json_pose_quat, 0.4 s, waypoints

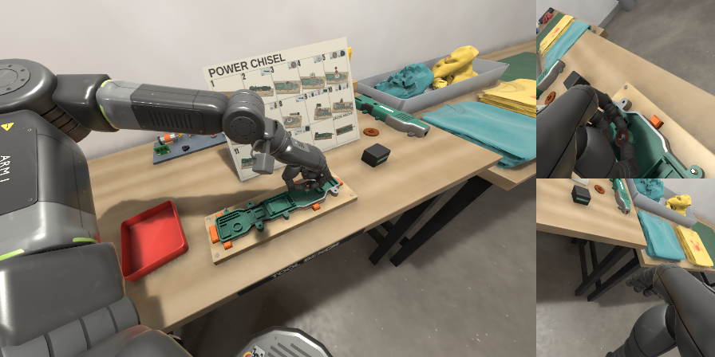R 332 -336 204, 0 0 -100, 97 26 0, 96, tips 15 -12 123, 21 106 124, 4 106 125, -13 107 122, -28 104 102. L 448 120 43, 0 -5 -100, -56 82 -4, 7, tips 17 -31 107, 18 -61 108, 6 -45 63, -11 -43 56, -22 -42 51. Base. Head 29 35. Camera 171 41 376, 58 39 -71, 47 -88 -10
{"right": {"position": [0.332, -0.336, 0.204], "rotation": [0.002, -0.609, -0.793, 0.000], "gripper": 0.096, "thumb": [0.015, -0.012, 0.123], "index": [0.021, 0.106, 0.124], "middle": [0.004, 0.106, 0.125], "ring": [-0.013, 0.107, 0.122], "little": [-0.028, 0.104, 0.102]}, "left": {"position": [0.448, 0.120, 0.043], "rotation": [0.005, 0.295, -0.955, 0.023], "gripper": 0.007, "thumb": [0.017, -0.031, 0.107], "index": [0.018, -0.061, 0.108], "middle": [0.006, -0.045, 0.063], "ring": [-0.011, -0.043, 0.056], "little": [-0.022, -0.042, 0.051]}, "base": [0.000, 0.000, 0.000], "head": [0.498, 0.619]}

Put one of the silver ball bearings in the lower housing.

{"right": {"position": [0.331, -0.336, 0.204], "rotation": [-0.003, -0.611, -0.791, -0.001]}, "left": {"position": [0.448, 0.120, 0.035], "rotation": [0.006, 0.295, -0.955, 0.023], "gripper": 0.000, "thumb": [0.017, -0.034, 0.105], "index": [0.019, -0.055, 0.105], "middle": [0.006, -0.044, 0.063], "ring": [-0.010, -0.042, 0.056], "little": [-0.021, -0.041, 0.051]}, "head": [0.491, 0.618]}
